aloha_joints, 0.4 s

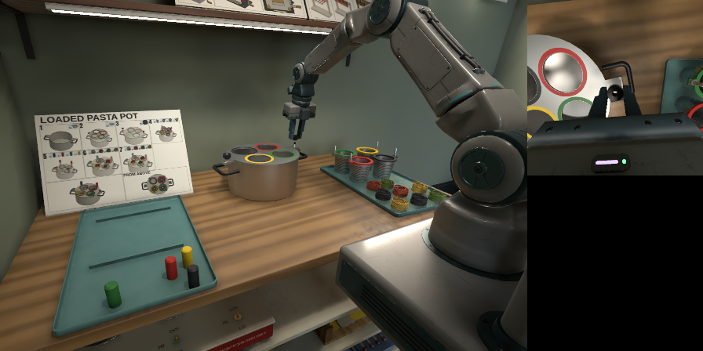R joints 6 44 6 75 -5 51 1, 714 -28 1058, 18 0 -98, 0 -100 0, 25. Torso joints 615. Base. Camera -141 531 1308, 83 -42 -38, -44 -90 2
[0.102, 0.768, 0.098, 1.307, -0.082, 0.894, 0.010, 0.23, 0.615, 0.000, 0.000, 0.000]

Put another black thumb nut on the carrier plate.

[0.103, 0.777, 0.096, 1.318, -0.082, 0.873, 0.010, 0.00, 0.615, 0.000, 0.000, 0.000]
